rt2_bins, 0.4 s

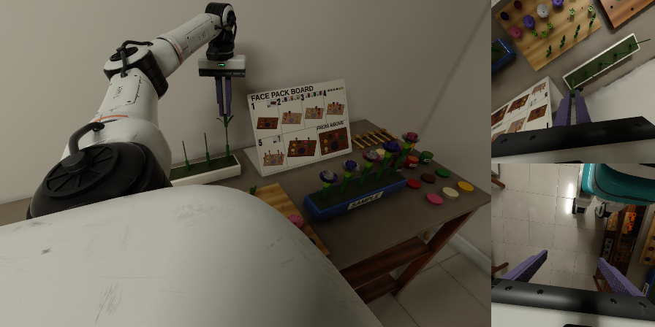R 331 -169 372, 0 0 -100, 0 100 0, 128. L 291 752 252, 0 0 -100, -92 40 0, 10. Base. Head 69 39. Camera 101 80 603, 28 72 -63, 93 -36 0

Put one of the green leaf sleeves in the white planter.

0 128 128 128 128 128 128 0 128 129 117 128 128 128 255 128 128 128 128 128
